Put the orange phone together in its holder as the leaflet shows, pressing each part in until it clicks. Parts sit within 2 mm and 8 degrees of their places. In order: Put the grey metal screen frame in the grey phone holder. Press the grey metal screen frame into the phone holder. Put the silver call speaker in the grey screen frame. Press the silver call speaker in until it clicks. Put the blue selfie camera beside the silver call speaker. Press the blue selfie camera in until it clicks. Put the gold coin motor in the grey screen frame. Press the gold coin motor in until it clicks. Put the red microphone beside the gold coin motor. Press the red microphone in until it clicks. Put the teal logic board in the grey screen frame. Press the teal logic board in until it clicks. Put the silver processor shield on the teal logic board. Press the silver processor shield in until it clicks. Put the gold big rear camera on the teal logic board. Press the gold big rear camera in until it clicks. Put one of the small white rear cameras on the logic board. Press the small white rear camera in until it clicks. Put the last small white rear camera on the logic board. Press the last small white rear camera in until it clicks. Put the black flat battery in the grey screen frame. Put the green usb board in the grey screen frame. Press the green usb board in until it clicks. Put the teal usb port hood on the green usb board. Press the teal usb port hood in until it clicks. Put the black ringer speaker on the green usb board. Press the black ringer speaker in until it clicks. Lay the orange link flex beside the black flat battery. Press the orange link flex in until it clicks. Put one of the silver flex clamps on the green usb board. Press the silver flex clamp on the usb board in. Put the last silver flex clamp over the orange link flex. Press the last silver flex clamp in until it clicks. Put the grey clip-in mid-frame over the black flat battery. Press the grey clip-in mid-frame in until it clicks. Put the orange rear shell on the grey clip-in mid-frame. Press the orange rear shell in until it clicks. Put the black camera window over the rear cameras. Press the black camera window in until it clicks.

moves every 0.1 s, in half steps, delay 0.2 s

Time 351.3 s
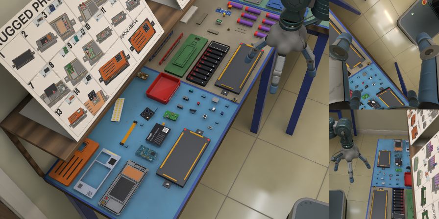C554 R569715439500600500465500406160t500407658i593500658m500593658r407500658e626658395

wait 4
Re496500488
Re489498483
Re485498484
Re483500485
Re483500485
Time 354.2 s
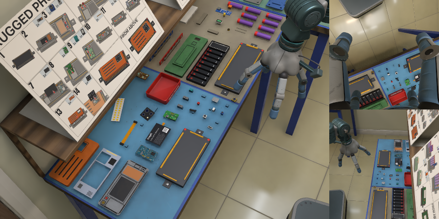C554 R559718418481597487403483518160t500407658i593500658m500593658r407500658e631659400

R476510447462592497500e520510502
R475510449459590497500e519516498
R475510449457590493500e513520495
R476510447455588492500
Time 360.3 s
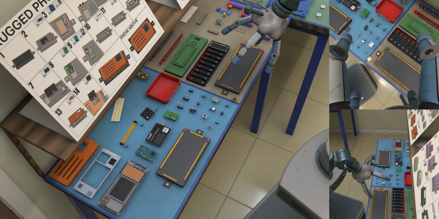C554 R549723466450586493551536578160t500407658i593500658m500593658r407500658e634661427

B499500518
B500500531
R498500499 B500500543
B500500553
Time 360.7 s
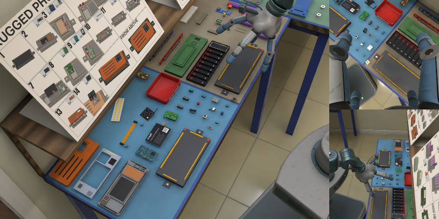C554 R545723466450586492549536580160t500407658i593500658m500593658r407500658e631661429

R499500497 B500500560
B500500566
B500500571
B500500575
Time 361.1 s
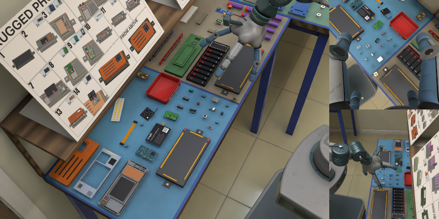C554 R532723452452586484536536586160t500407658i593500658m500593658r407500658e622661429

B500500576
B500500575
B500500572
B500500567
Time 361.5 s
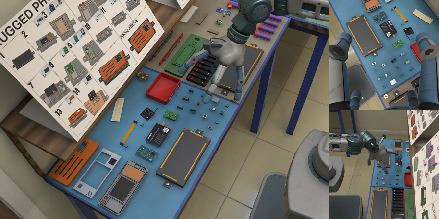C554 R517723430457586474515536592160t500407658i593500658m500593658r407500658e610661428

B500500561
B500500553
B500500543
B500500532
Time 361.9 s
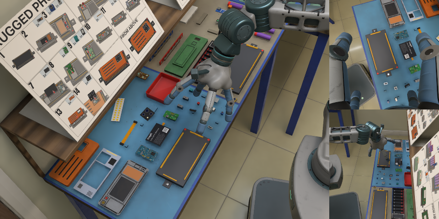C554 R508723406463586465496536593160t500407658i593500658m500593658r407500658e600661424

B500500521
R501500502 B500500509
hold
hold
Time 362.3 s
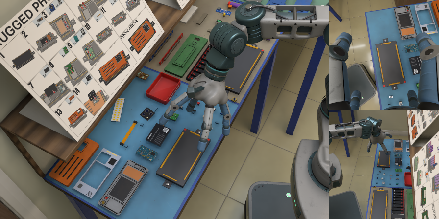C554 R505723394467586462486535592160t500407658i593500658m500593658r407500658e595661421

hold
hold
R494508500500518500500
R488518498498536501500
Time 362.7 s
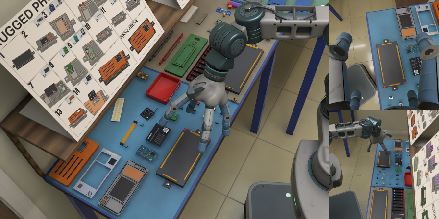C554 R505723394467586462486536592160t500407658i593500658m500593658r407500658e595661421

R485526495497554503500
R480532500498568505500
R480536500500574504500
R480538498500576504500
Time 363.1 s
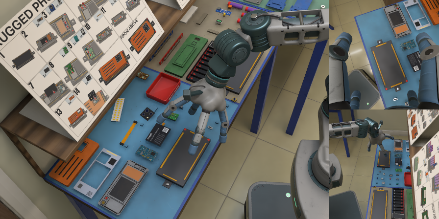C554 R503727394459586469508537593160t500407658i593500658m500593658r407500658e599660419

R479538496502576506500
R477538497502576506500e461512460
R477538497502574506500
R479536496502572506500
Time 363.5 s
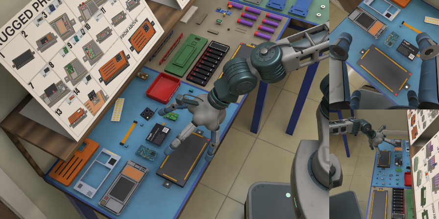C554 R498735394446584496555539574160t500407658i593500658m500593658r407500658e599659414

R482530494504558505500
R487522495503540503500
R495510498503522503500
hold
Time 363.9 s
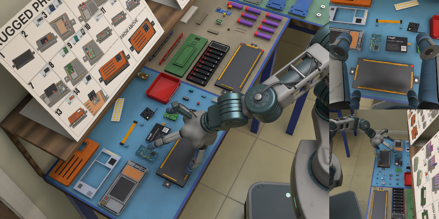C554 R493742394449583524583540539160t500407658i593500658m500593658r407500658e587664404

hold
R515498520
R531496543
R552494567
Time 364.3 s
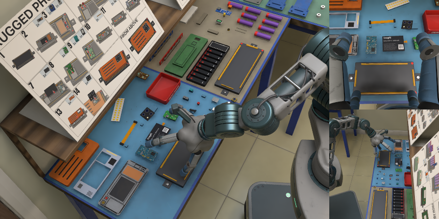C554 R493744394450582530586541531160t500407658i593500658m500593658r407500658e583665401

R563498582
R567500587
R568502589
R568502589499500498500
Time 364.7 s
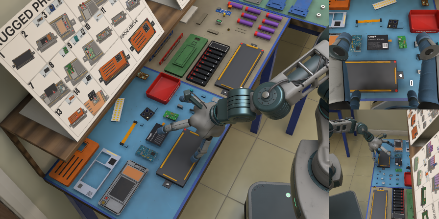C554 R503743408450581530586541532160t500407658i593500658m500593658r407500658e595661408

R565502586
R552502567
R537502545
R516500523
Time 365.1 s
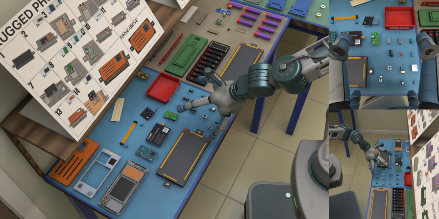C554 R517743426450582529586541532160t500407658i593500658m500593658r407500658e612658414

R506500508
hold
hold
R474498515
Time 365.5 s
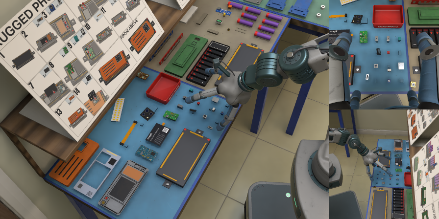C554 R522744433450582529586541532160t500407658i593500658m500593658r407500658e618658415

R446498532
R417502546
R400502557
R392504563e404524519
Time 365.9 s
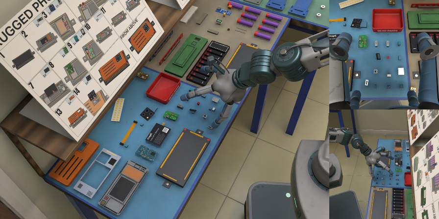C554 R517743436451582529586540532160t500407658i593500658m500593658r407500658e613658415

R392506563e401532522
R392506563e401536527
R393506560
R416506548
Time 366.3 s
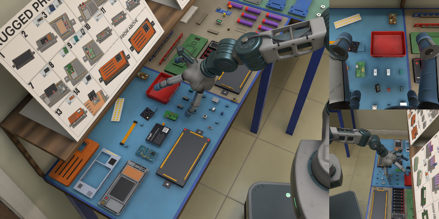C554 R495744449452583529586539531160t500407658i593500658m500593658r407500658e592663420

R444502532
R472500516
R489500505
hold
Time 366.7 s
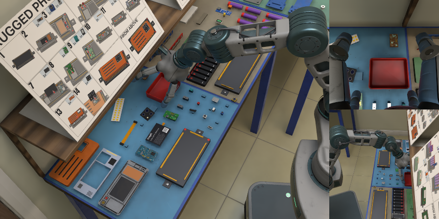C554 R477746460452583529586540531160t500407658i593500658m500593658r407500658e575670425

hold
R489498479
R473496453
R458496427
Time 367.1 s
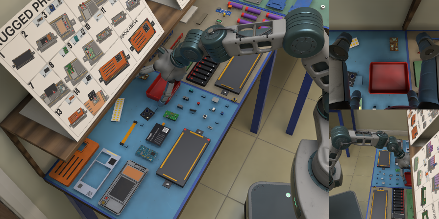C554 R475746460451582529586540532160t500407658i593500658m500593658r407500658e574670425

R450498413500500500500
R446500408
R445502406
R445502406e449522456
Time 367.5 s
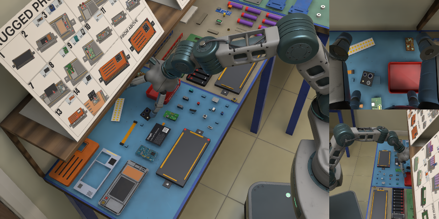C554 R467745446451582529586541532160t500407658i593500658m500593658r407500658e567671420

R448502409
R458502427
R470500450
R485500476
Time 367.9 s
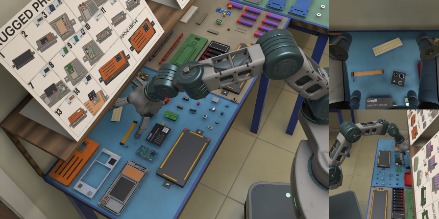C554 R455745426451582529586540531160t500407658i593500658m500593658r407500658e556675410

hold
hold
hold
R485498474
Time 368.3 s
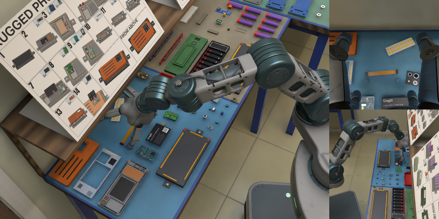C554 R451746419451582529586540531160t500407658i593500658m500593658r407500658e551676407

R467496442
R446498408
R436500390
R432502381
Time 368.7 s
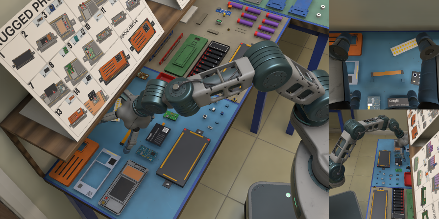C554 R448745413451582529586541532160t500407658i593500658m500593658r407500658e548677403

R434504385
R448502407
R465502437
R483500470
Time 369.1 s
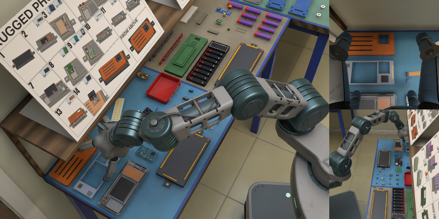C554 R433745389451582529586540531160t500407658i593500658m500593658r407500658e532684386

hold
hold
hold
R522498486503500507500
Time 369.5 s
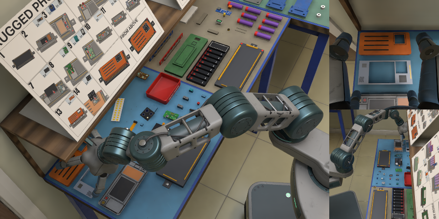C554 R429746381451582529586540531160t500407658i593500658m500593658r407500658e526687379

R548496471507500512500
R575492457507500512500e567482493
R590494447506500508500e571484489
R598498445e571480489
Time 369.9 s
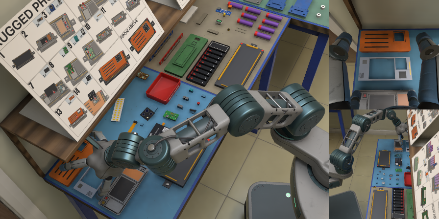C554 R433745378447579531584544533160t500407658i593500658m500593658r407500658e532685379

R600498443e564474488
R598498443498500496500e555476486
R594498445497500493500
R575498457495502487500
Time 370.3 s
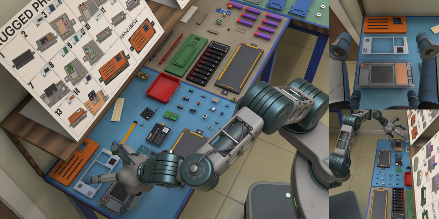C554 R454744366443575533581547534160t500407658i593500658m500593658r407500658e547680377

R551498472493502483500
R526500485495500487500
hold
hold
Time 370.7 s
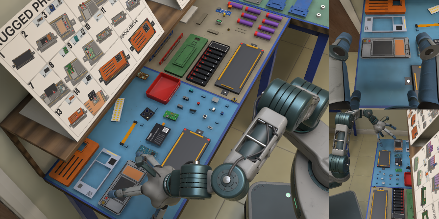C554 R470743356448580530584543532160t500407658i593500658m500593658r407500658e555676375

hold
R491496504501484502500t500506500i494500500m500494500r506500500
R481492510502462504500t500512500i488500500m500488500r512500500
R469492520500442506500t500511500i489500500m500489500r511500500
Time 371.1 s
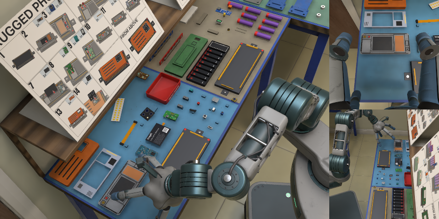C554 R471744356450582529586541532160t500407658i593500658m500593658r407500658e555676375

R460498523501428508500t500511499i489500499m500489499r511500499
R458504524499422509500t500511500i489500500m500489500r511500500
R456508525498420510500t500512500i489500500m500489500r511500500
R454510524495420509500t500512500i488500500m500488500r512500500
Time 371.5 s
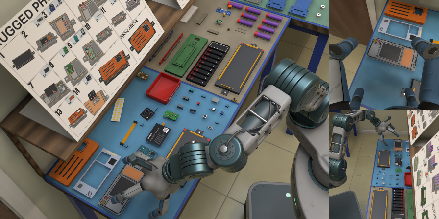C554 R464743358439579509565543563141t500420658i580500658m500580658r419500658e561672388

R454512524492420508500t500505500i489500500m500489500r511500500
R454514526492420508500t500505500i496500500m500496500r504500500
R456516525491424508500i496500500m500496500r504500500e416560568
R465516519492438506500t500506500i493500500m500493500r507500500
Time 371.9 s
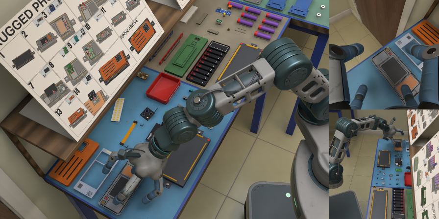C554 R455745362441575472517546587113t500434658i567500658m500567658r433500658e558673404

R477514516493456505500t500501500i498500500m500498500r503500500
R490506507495476504500t500507500i491500500m500491500r509500500
R497502503t500499500i501500500m500501500r499500500
hold
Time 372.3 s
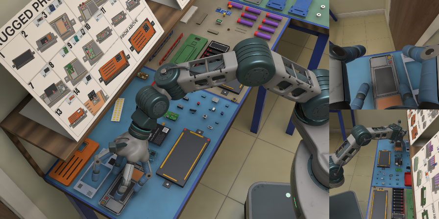C554 R448748365457571445476549584103t500439658i561500658m500561658r439500658e542684415

hold
R500504500
R500508500
R500510500r499500500
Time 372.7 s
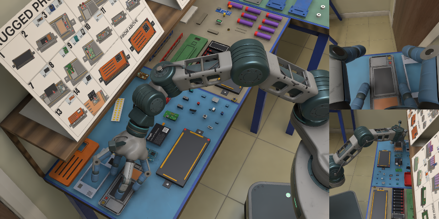C554 R447748366458571443472550582104t500438658i561500658m500561658r439500658e540685416

R500512500
R500512500
R500512500
R500512500
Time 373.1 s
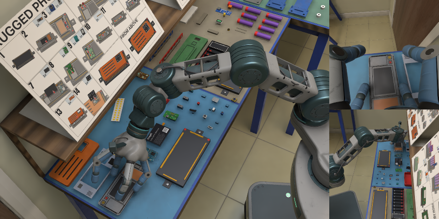C554 R447750366458570443472550582105t500438658i562500658m500562658r438500658e540686416

R501510502
R500508500
R500506500t500506500i495500500m500495500r505500500
R502504499t500512500i488500500m500489500r512500500
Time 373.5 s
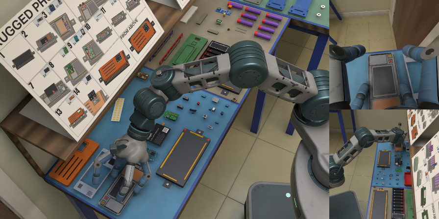C554 R447753366458570443472550582105t500438658i562500658m500562658r438500658e540686416

Rt500507500i494500500m500494500r506500500
Rt500503499i494500499m500493499r507500499
Rt500505499i491500498m500487498r512500498
Rt500509498i485500497m500481497r519500497
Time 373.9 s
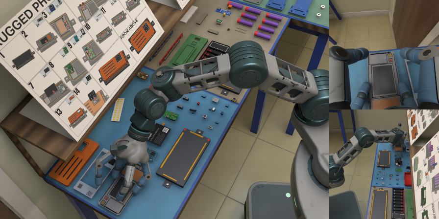C554 R448753366458570443472550582091t500447658i554500658m500557658r443500658e540687416

Rt500508499
hold
Rt500496502i508500502m500492500r508500500
Rm500491500r509500500
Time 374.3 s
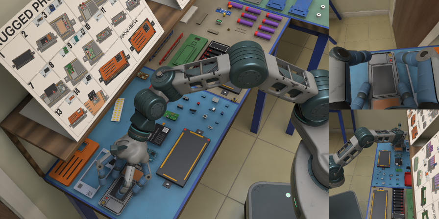C554 R448754366458570443472550582084t500454656i542500655m500557658r443500658e540687416

Ri509500502m500489500r510500500
Rt500498500m500488499r512500499
Rm500487499r513500499
Rm500485498r515500498
